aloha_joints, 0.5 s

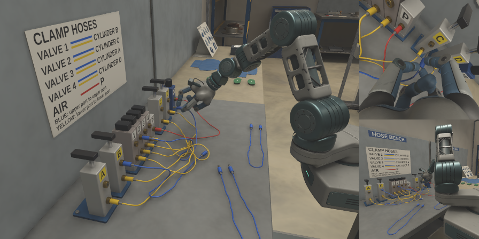R joints -38 88 26 110 -31 10 59, 636 -160 128, 69 -3 -73, -6 -100 -1, 2, tips 0 -11 155, 29 0 159, 0 11 158, 23 0 99. Torso joints 576. Base. Camera 407 831 606, 22 -86 -46, -97 -24 -1
[-0.668, 1.534, 0.450, 1.912, -0.534, 0.175, 1.034, 0.01, 0.000, -0.011, 0.155, 0.029, 0.000, 0.159, 0.000, 0.011, 0.158, 0.023, 0.000, 0.099, 0.576, 0.000, 0.000, 0.000]

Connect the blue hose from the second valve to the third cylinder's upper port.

[-0.689, 1.517, 0.538, 1.837, -0.528, 0.127, 1.029, 0.00, 0.000, -0.002, 0.151, 0.027, 0.000, 0.158, 0.000, -0.002, 0.151, 0.023, 0.000, 0.099, 0.576, 0.000, 0.000, 0.000]
